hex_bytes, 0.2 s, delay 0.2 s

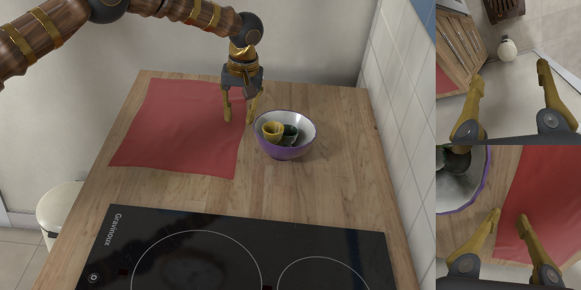R 66 605 851, 0 100 0, -99 0 13, 32. L -559 391 926, -1 100 0, -99 -1 12, 100. Camera 640, 2 63 77, 100 -3 0

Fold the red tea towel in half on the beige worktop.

7F980083A800800800AF0800800800800800800000
